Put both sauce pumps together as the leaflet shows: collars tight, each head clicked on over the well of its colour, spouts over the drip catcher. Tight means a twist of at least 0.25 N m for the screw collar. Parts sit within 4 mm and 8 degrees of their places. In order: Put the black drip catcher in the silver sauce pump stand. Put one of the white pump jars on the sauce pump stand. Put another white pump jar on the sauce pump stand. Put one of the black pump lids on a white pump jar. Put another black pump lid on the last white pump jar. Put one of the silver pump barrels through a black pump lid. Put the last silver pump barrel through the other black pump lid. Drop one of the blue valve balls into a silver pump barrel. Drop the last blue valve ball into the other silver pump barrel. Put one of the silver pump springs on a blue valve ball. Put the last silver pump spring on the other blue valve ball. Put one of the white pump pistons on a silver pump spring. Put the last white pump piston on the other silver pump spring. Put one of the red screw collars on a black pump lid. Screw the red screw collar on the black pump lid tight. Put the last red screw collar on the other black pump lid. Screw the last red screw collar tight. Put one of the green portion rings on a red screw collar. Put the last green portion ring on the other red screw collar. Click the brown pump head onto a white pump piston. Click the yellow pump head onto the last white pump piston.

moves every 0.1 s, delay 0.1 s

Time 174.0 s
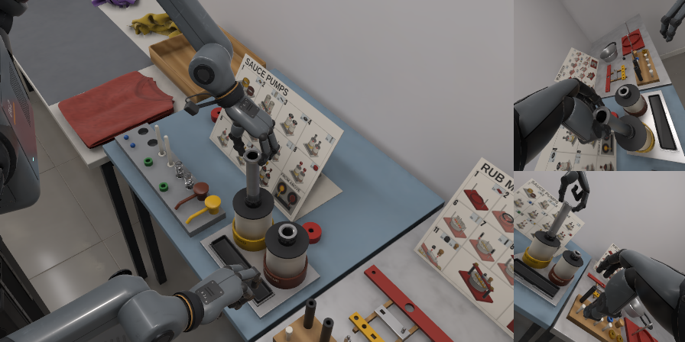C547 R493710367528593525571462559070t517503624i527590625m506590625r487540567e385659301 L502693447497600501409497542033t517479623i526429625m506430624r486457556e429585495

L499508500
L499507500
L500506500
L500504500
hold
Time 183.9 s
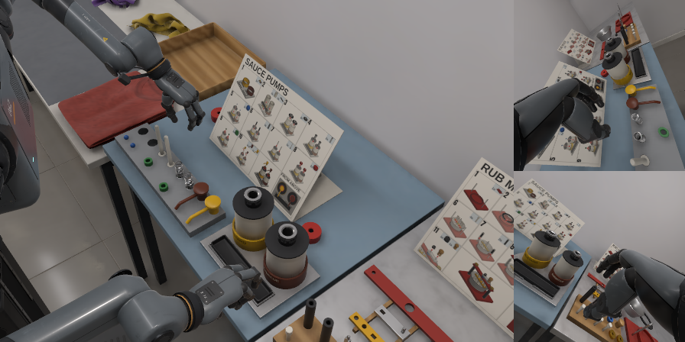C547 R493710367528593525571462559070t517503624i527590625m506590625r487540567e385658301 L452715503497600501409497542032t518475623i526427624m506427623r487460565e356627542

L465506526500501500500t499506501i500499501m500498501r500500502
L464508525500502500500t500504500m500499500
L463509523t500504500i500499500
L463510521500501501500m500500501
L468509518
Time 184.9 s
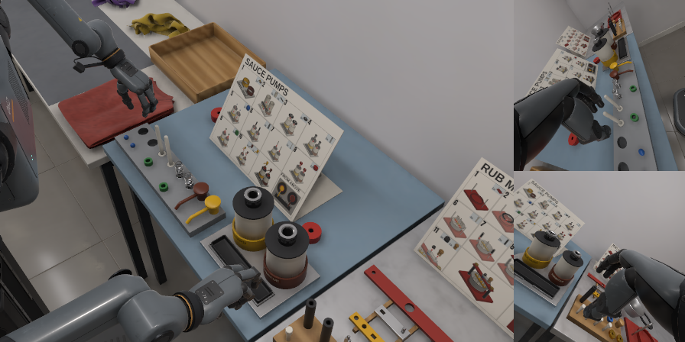C547 R493710367528593525571462559070t517503624i527590625m506590625r487540567e385658301 L419723523497600502411497545037t517480623i526426625m506427624r487460567e346603536

L477510511t500499500i500501500m500501500
L477515511t500494500i500503500m500503500r500500499
L479524509499501500500t500499500i500501500m500501500r500501500
L486529506m500499500r500500501
L493532504500501500500r500500501
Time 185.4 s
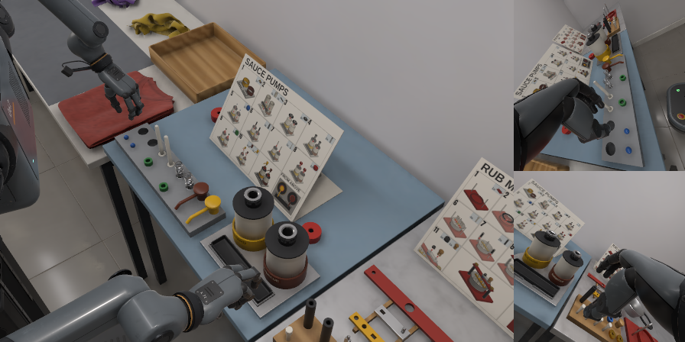C547 R493710367528593525571462559070t517503624i527590625m506590625r487540567e385659301 L409731528498600500411498546033t517478623i526428625m506428624r487460566e346605536

L497534502
L500532501
L500528500
L500524500
L500520500e499520501
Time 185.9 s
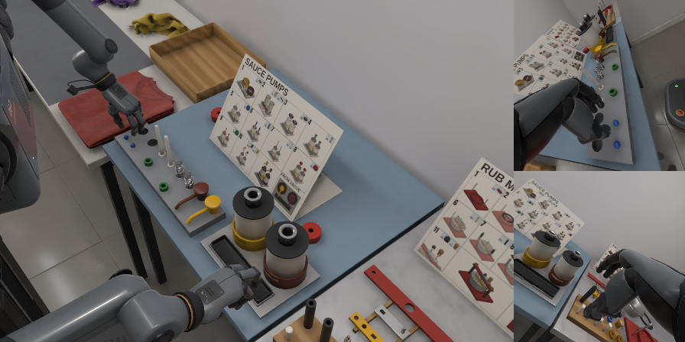C547 R493710367528593525571462559070t517503624i527590625m506590625r487540567e385659301 L408748529497600500412498547036t517479623i526427625m506427624r487460567e351619540

L501516500
L500511500
L501506501
hold
hold
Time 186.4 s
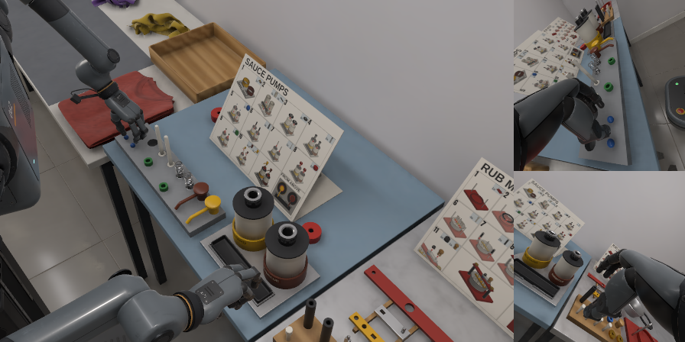C547 R493710367528593525571462559070t517503624i527590625m506590625r487540567e385659301 L408755529498600500412498547036t517479623i526427625m506427624r487460567e351627541

L499500500
hold
L500501500
L500502499e496503500
L500504499
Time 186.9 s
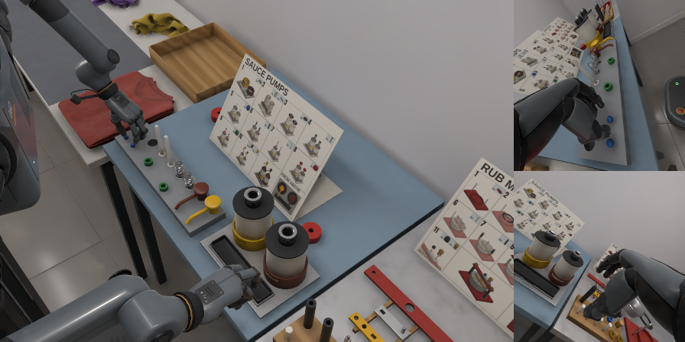C547 R493710367528593525571462559070t517503624i527590625m506590625r487540567e385659301 L408755529498600501412498547036t517479623i526427625m506427624r487460567e351627541

L500507498
L501509498
L500510498
L500509499e497509499
L501508499
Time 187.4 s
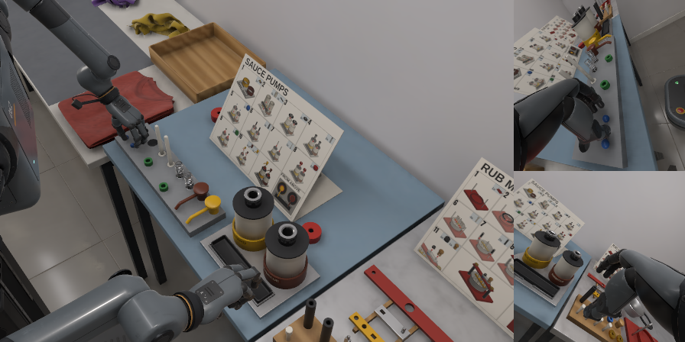C547 R493710367528593525571462559070t517503624i527590625m506590625r487540567e385659301 L408760528498600500412498547036t517479623i526427625m506427624r487460567e350632540

L500506499
L500505500
L500505500e497506498
L500505500
hold
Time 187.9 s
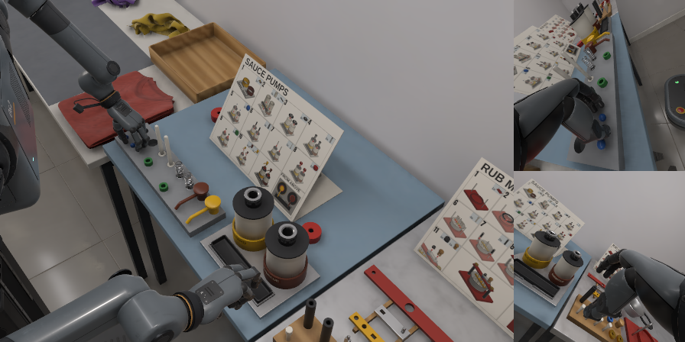C547 R493709367528593525571462559070t517503624i527590625m506590625r487540567e385658301 L408762528498600500412498547036t517479623i526428624m506427624r487460567e349635540

L499503500
Li500499500
Lt500500501
hold
Lt500496500i500504500m500504500
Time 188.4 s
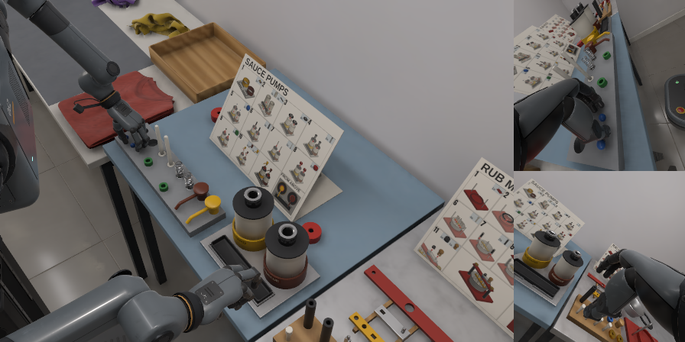C547 R493710367528593525571462559070t517503624i527590625m506590625r487540567e385658301 L408762528497600501412497547036t517479624i526427624m506427624r487460567e349635540

Lt500495500m500505500
hold
Lt500496500i500504500m500505500
Lt500495500i500504500m500505500
Li500504500m500505500
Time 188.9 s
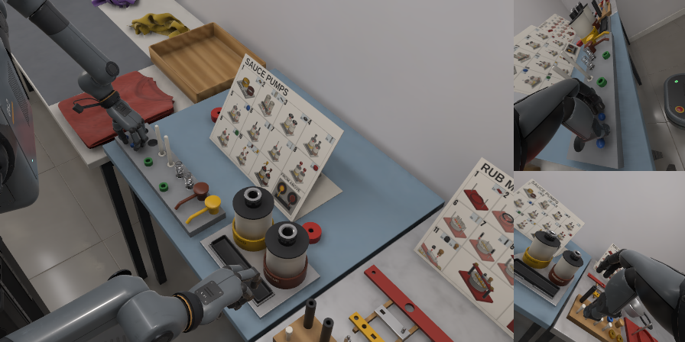C547 R493710367528593525571462559070t517503624i527590625m506590625r487540567e385658301 L408762528497600501412497547026t516476624i525433624m506434624r487460567e350635540

Lt500494500i500504500m500505500
Lt500494500i500504500m500505500
Lt501493499i500504500m500505500
Lt501492499i500504500m500505500
L502502500t501492499i500504500m500505500
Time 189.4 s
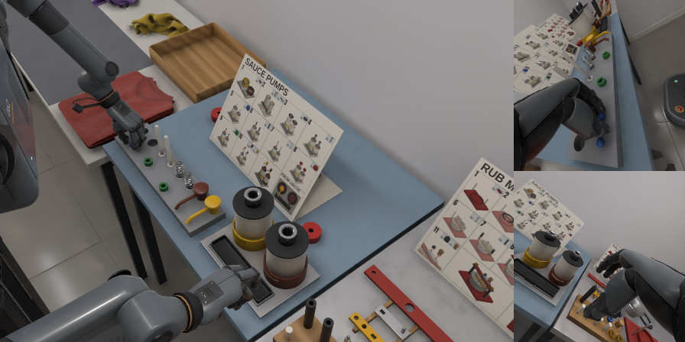C547 R493710367528593525571462559070t517503624i527590625m506590625r487540567e385658301 L407762528497600501412497547017t516474624i525439624m506442625r487460567e350635540

L502499499i500505500m500505500e495502499
L502494499t500494500i500505500m500505500
L501489499t500498500i500501500m500501500
L501487500t500494498i500502499m500502498r500500498e494490499
L500489499t501490496i500503498m500503497r500500497
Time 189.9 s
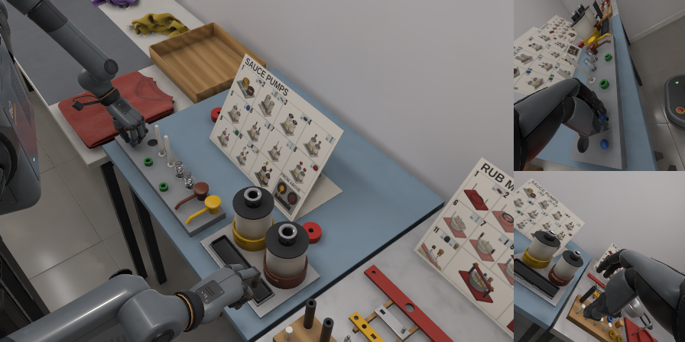C547 R493710367528593525571462559070t517503624i527590625m506590625r487540567e385659301 L408759528497600501412498547009t517469624i524442625m506445625r487460567e348632540

L500491500t501489497i500505498m500504498
L501494500i500506498m500505498r500500497
L501497500r500500497
Lr500500497
Lr500500497
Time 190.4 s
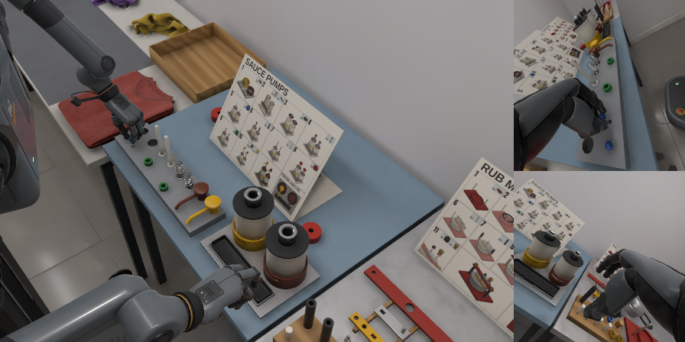C547 R493710367528593525571462559070t517503624i527590625m506590625r487540567e385659301 L408756528498600501412498547007t517467623i525442625m506447624r487460562e347630540

hold
L499499500m500503499r500500497
L500495501
L500489502
L500481502i499507498r500499499
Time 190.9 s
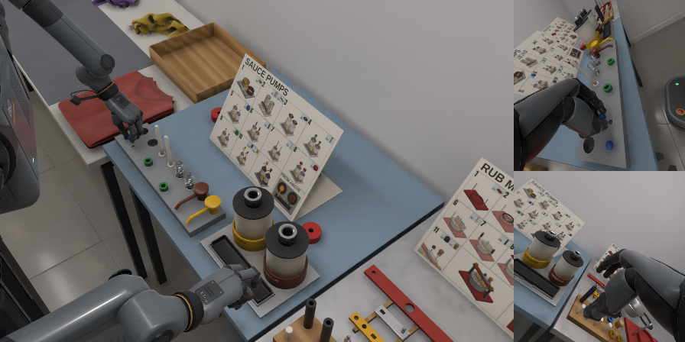C547 R493710367528593525571462559070t517503624i527590625m506590625r487540567e385659301 L408753528498600501412498547007t517467623i525442625m506447624r487460558e346628540

L500475503
L503472506
L509472510r500499499
L518476516
L527479521
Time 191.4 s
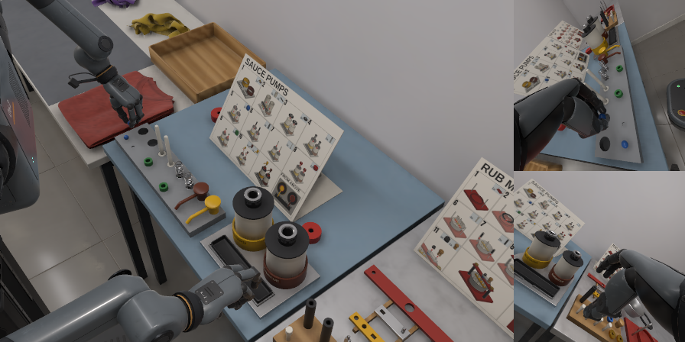C547 R493710367528593525571462559070t517503624i527590625m506590625r487540567e385659301 L412739532498600501412498547007t517467623i524442625m506447624r487458557e346617539

L531481524
L531481524
L532479523
L534478520
L536479509
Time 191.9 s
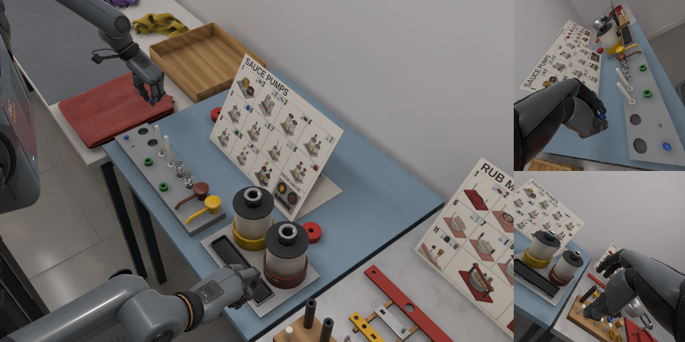C547 R493710367528593525571462559070t517503624i527590625m506590625r487540567e385659301 L429728545497600500412498547006t517467623i524442625m506447624r487458557e350618540

L538481497
L536483484
L532485473501501500500
L528487466
L525488465
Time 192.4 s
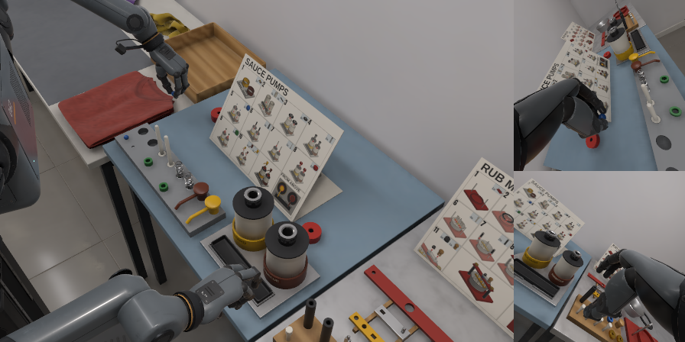C547 R493710367528593525571462559070t517503624i527590625m506590625r487540567e385659301 L446720537497600501412497548006t517467623i524442625m506447624r487458557e354621541

L524489466
L525490466499501499500
L527490466
L527490466e518514502
L527490464
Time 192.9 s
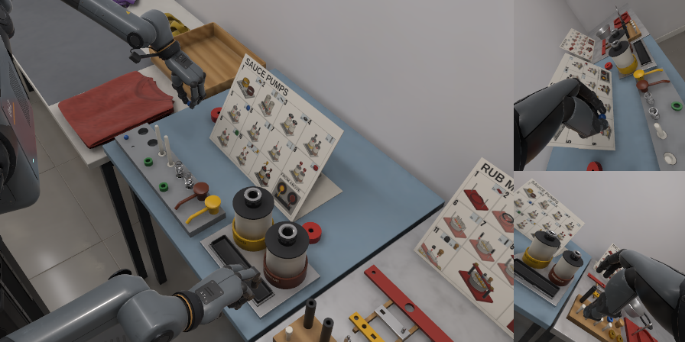C547 R493710367528593525571462559070t517503624i527590625m506590625r487540567e385659301 L461714517497600500413497549006t517467623i524442625m506447624r487458557e362628543

L526491463500501500500
L525492463
L525492463
L525494463
L525496464
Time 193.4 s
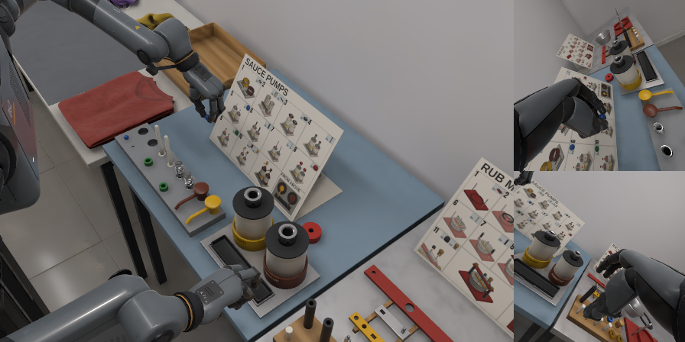C547 R493710367528593525571462559070t517503624i527590625m506590625r487540567e385659301 L475710497497600501413497550006t517467623i524442625m506447624r487458557e375639542

L524497463
L524498461
L524500461
L524501460e534517484
L524501461
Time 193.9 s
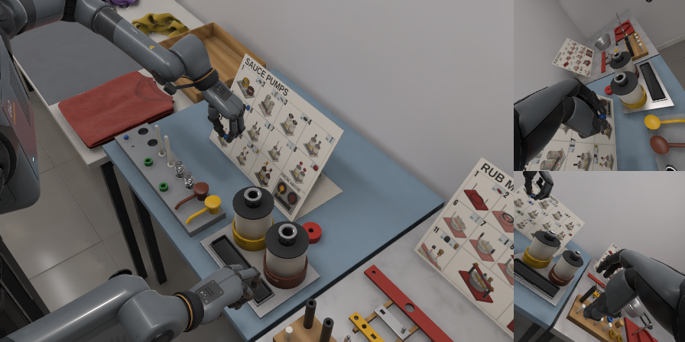C547 R493710367528593525571462559070t517503624i527590625m506590625r487540567e385659301 L487710479497600500413497550006t517467623i524442625m506447624r487458557e388649537

L523501461
L522501462
L522500462
L522499462
L522500462
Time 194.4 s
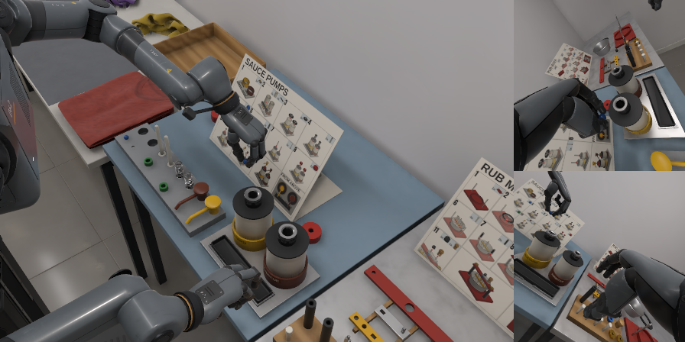C547 R493710367528593525571462559070t517503624i527590625m506590625r487540567e385659301 L501710456497600501413497550006t517467623i524442625m506447624r487458557e409657523

L523501462
L524501462
L523500462e528499468
L523499462t502490497i499507497m500502499r500499500
L522501462
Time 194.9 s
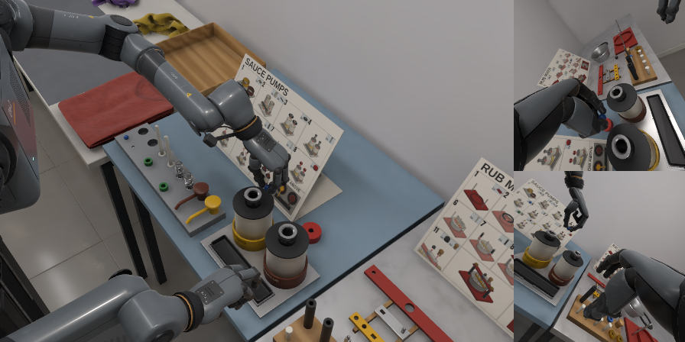C547 R493710367528593525571462559070t517503624i527590625m506590625r487540567e385659301 L512710438497600501413497550006t517467623i524442625m506447624r487458557e422658509

L520505464500500499500
L515506473
L508507485
L504508493
L503510495
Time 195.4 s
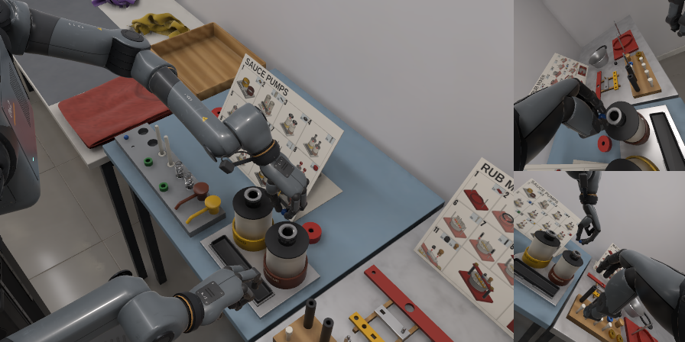C547 R493710367528593525571462559070t517503624i527590625m506590625r487540567e385659301 L520714423497600501413497550006t517467623i524442624m506447624r486457557e431658492

L502510496
L502510496
L503510496
L503510495
L502508496
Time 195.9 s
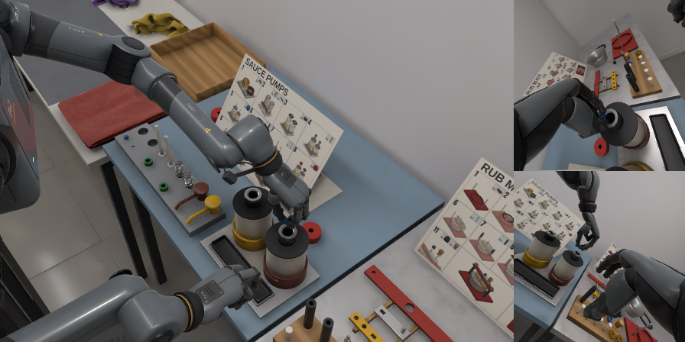C547 R493710367528593525571462559070t517503624i527590625m506590625r487540567e385659301 L522719421497600501413497550006t517467623i524442624m506447624r486457557e431660488

L501505497
L500502499
hold
hold
L500501500
L500503500
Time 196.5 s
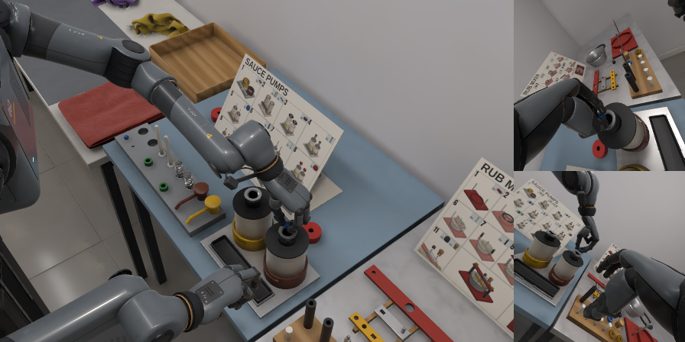C547 R493710367528593525571462559070t517503624i527590625m506590625r487540567e385659301 L522721420498600501413497550006t517467623i524442624m506447624r486457557e431661486

L500504500
L500503500
L500503500
L501503499
hold
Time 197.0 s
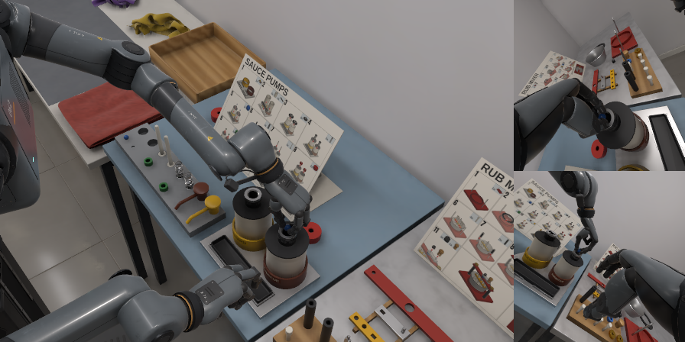C547 R493710367528593525571462559070t517503624i527590625m506590625r487540567e385659301 L522723420497600501413497550006t517467623i524442624m506447624r486457557e431661486

L500500500
hold
hold
Lt501493498i500506498m500501499
Lt500498500i500502500m500501500
Lt500501500i500499500m500499500
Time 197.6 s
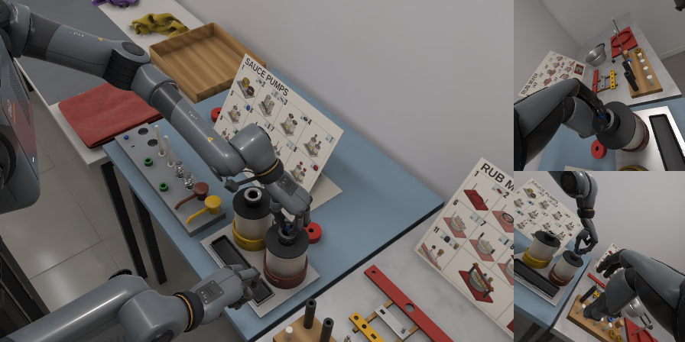C547 R493710367528593525571462559070t517503624i527590625m506590625r487540567e385659301 L522723420498600501413498550007t517467623i525442625m506447624r486457557e431661485

Lt500501500i500499500m500499500
Lt500502500i500498500m500498500
Lt500502500i500498500m500497500
Lt500505500i501494500m500492500r500501501
Lt500510500i501489500m500484500r500501505
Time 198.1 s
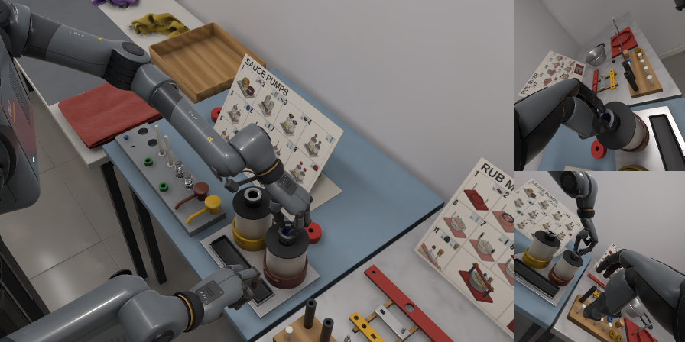C547 R493710367528593525571462559070t517503624i527590625m506590625r487540567e385659301 L522723420498600501413498550012t517470624i525439625m506444624r486457557e431661485

Li501490500r500503507
Lt500505500m500491500r500502507
Lt500501500r500501505
hold
Lm500499500
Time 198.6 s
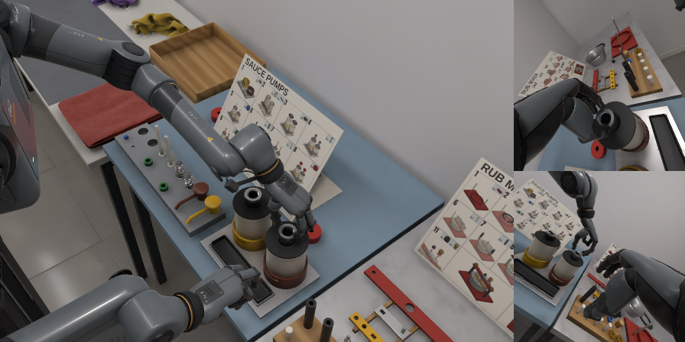C547 R493710367528593525571462559070t517503624i527590625m506590625r487540567e385659301 L522723420498600501413498550034t517479624i526428625m506429624r487460566e431661485

Lr500500501
hold
hold
hold
L499496500
L499491500
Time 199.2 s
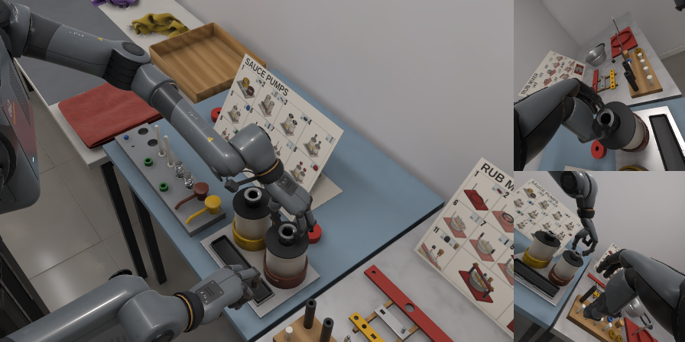C547 R493710367528593525571462559070t517503624i527590625m506590625r487540567e385659301 L522723420497600501413497550034t517479624i526428625m506428624r487460567e431661486

L499486501
L499484502
L500483502
L500483501e504491506
L499483501
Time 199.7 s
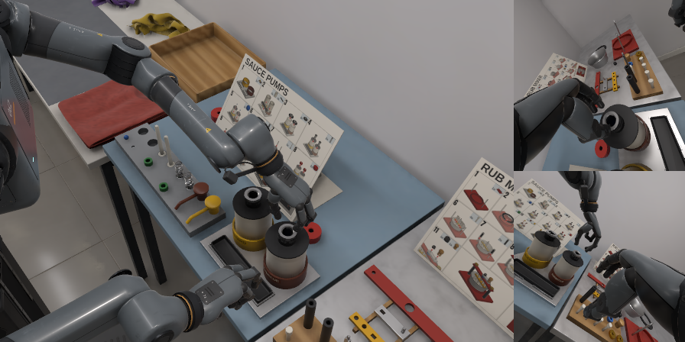C547 R493710367528593525571462559070t517503624i527590625m506590625r487540567e385659301 L522716420498600501413498550034t517479624i526428625m506428624r487460567e432659488

L497484504
L491487514
L485491526
L480495536
L477498541
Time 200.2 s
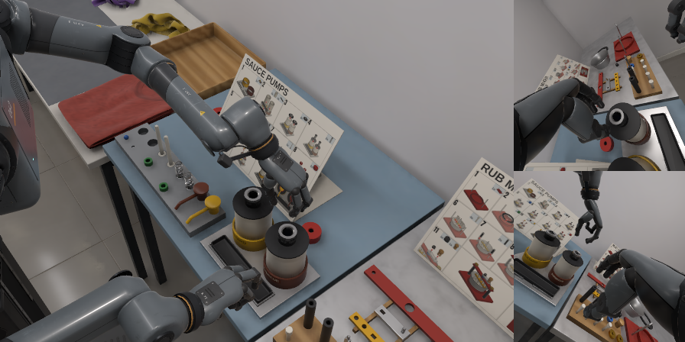C547 R493710367528593525571462559070t517503624i527590625m506590625r487540567e385659301 L518708427498600501413498550034t517479624i526428625m506428624r487460567e427658501

L477500542
L477501540e475497535
L478501539
L479501538
L478501539
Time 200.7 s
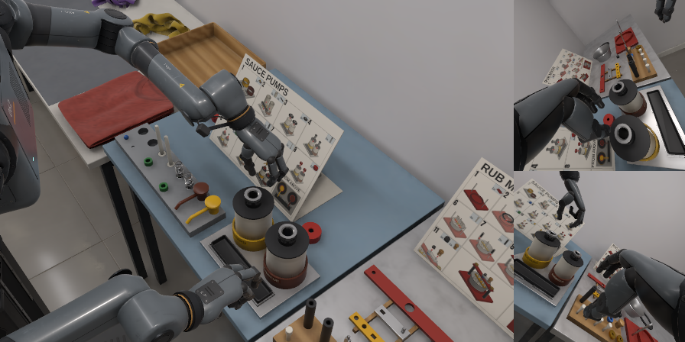C547 R493710367528593525571462559070t517503624i527590625m506590625r487540567e385659301 L506708447498600501413498550034t517479624i526428625m506428624r487460567e416657516

L477501540t500501500i500499500
L477501541
L477501541
L477501541
L477501541e469481521
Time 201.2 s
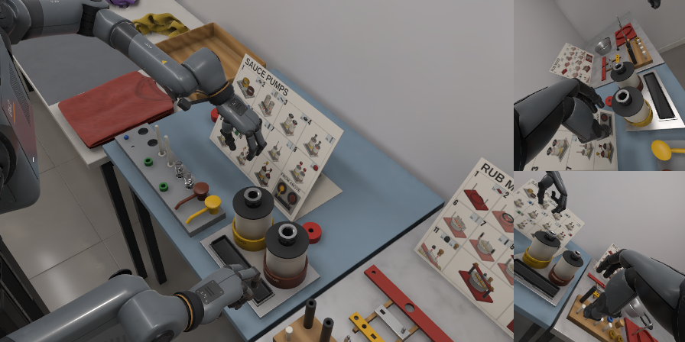C547 R493710367528593525571462559070t517503624i527590625m506590625r487540567e385659301 L493708471498600501413498550035t517479624i526427625m506428624r487460567e395652533

L477501540
L478502539m500499500
L477502539
L476502539
L476503540
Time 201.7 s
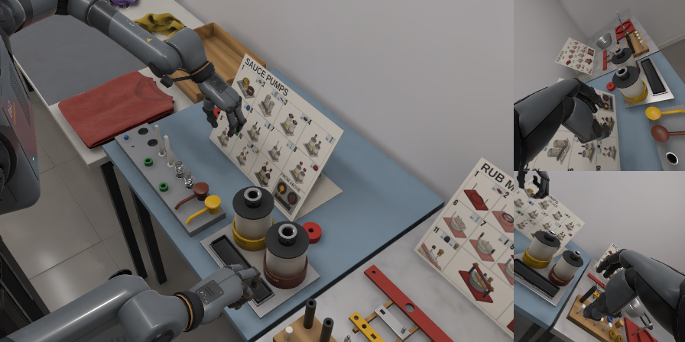C547 R493710367528593525571462559070t517503624i527590625m506590625r487540567e385659301 L482709490498600501413498550036t517479624i526427625m506427624r487460567e382644540

L477504540
L476507540
L475508538
L473508537500499501500
L472509536
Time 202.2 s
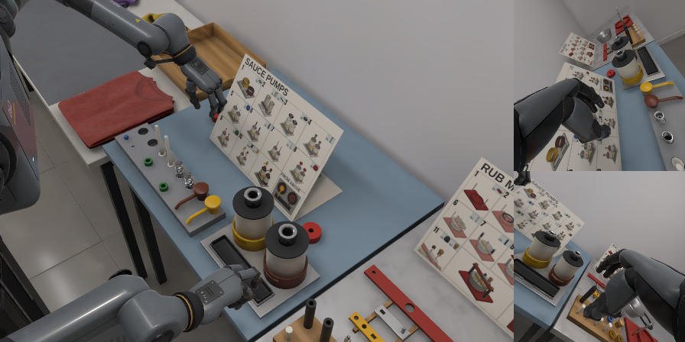C547 R493710367528593525571462559070t517503624i527590625m506590625r487540567e385659301 L467712513498600501413498550036t517479624i526427625m506427624r487460567e365631543

L472509535
L474509535500499500500
L474510535
L473512536
L473511535
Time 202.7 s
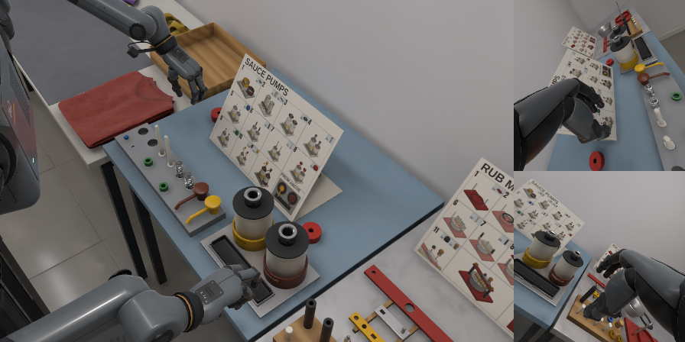C547 R493710367528593525571462559070t517503624i527590625m506590625r487540567e385659301 L452717532498600500412498548036t517479624i526427625m506427624r487460567e356623542

L473511533500499501500
L470512530
L467514527
L463517518
L461519507500500500500
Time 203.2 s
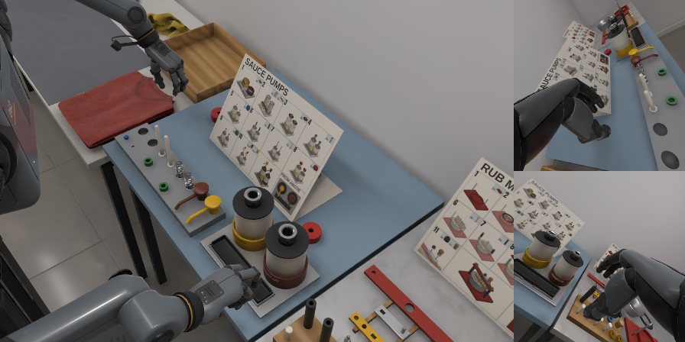C547 R493710367528593525571462559070t517503624i527590625m506590625r487540567e385659301 L438723547497600500412498547036t517479624i526427625m506427624r487460567e352621541

L460520495
L462520487
L463521482
L463520482
L463522483
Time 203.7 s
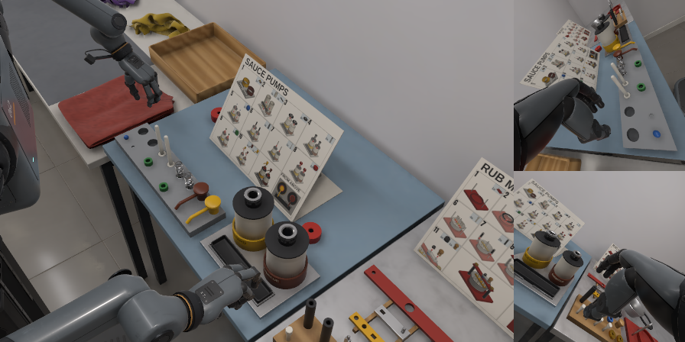C547 R493710367528593525571462559070t517503624i527590625m506590625r487540567e385659301 L416735544498600501412498547036t517479624i526427625m506427624r487460567e346617538

L466523484
L477520489
L489515495
L495513498
L496514497
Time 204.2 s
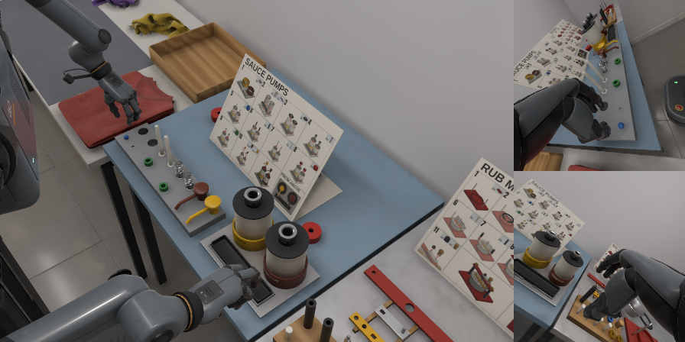C547 R493710367528593525571462559070t517503624i527590625m506590625r487540567e385659301 L403745538498600500412498547036t517479624i526427625m506427624r487460567e343621538

L497513499
L498513500e495514499
L499513499
L498513499
L499511499e495512498
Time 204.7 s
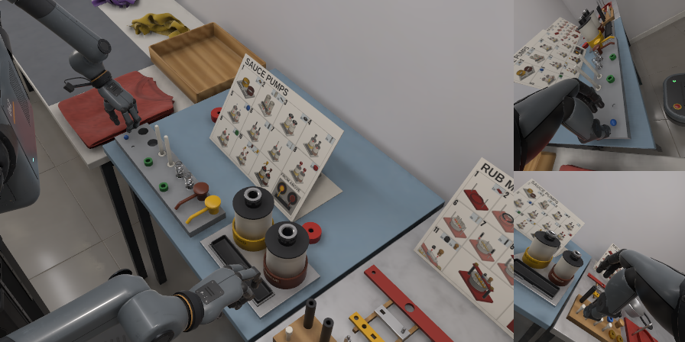C547 R493710367528593525571462559070t517503624i527590625m506590625r487540567e385658301 L402753537497600500412498547036t517479624i526427625m506427624r487460567e342628538

L499507499
L499504499
L500501500
hold
hold
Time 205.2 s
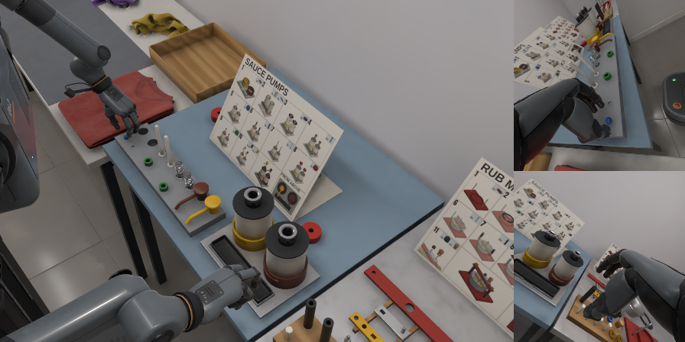C547 R493710367528593525571462559070t517503624i527590625m506590625r487540567e385658301 L401756537497600500412498547036t517479624i526427625m506427624r487460567e340631537

L500502500
L500504500e495506498
L500507500
L500509500
L500509501
L500508500
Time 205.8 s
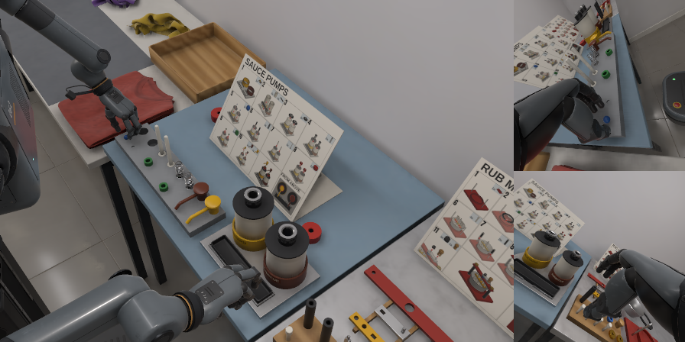C547 R493710367528593525571462559070t517503624i527590625m506590625r487540567e385659301 L402759537497600500412498547036t517479624i526427625m506427624r487460567e339635537

L500506500
L501505500
L500504500
L500503500
hold
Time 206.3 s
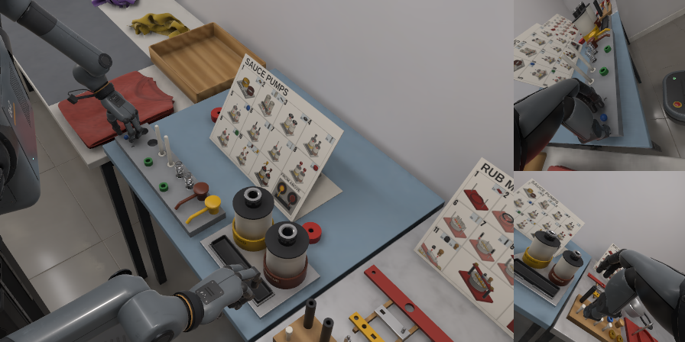C547 R493710367528593525571462559070t517503624i527590625m506590625r487540567e385659301 L402762537497600500412498547036t517479624i526427625m506427624r487460567e339638536

hold
L500500500
hold
Lt500497500i500503500m500502500
Lt500495500i499506500m500505500
Lt500495500
Lt500495500i499506500m500505500
Lt500496500i499506500m500505500
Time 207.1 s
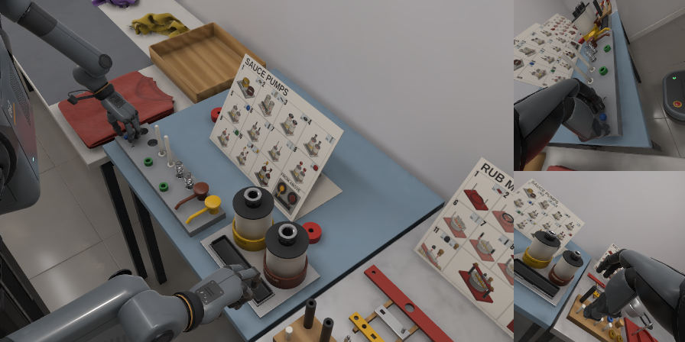C547 R493710367528593525571462559070t517503624i527590625m506590625r487540567e385659301 L402762537497600500412498547027t517475624i525432625m506431624r487460567e339638536

Lt500496500i499506500m500505500
Lt500496500i499506500m500505500
Lt500495500i499506500m500505500
Lt500495500i499506500m500505500
Lt500495500i500501499m500505500
